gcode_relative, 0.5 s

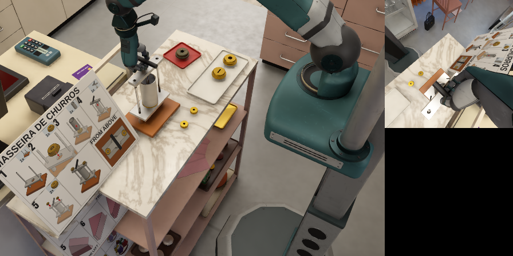R 590 68 267, -5 -61 -79, -5 79 -61, 7, tips 15 36 124, 21 59 125, 4 57 125. Base. Camera -27 812 1135, 32 -53 -78, -86 -51 0

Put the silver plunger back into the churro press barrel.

G91 G1 X-0.5 Y-0.8 Z-7.0 A-0.1 B0.0 C0.0 S0.0
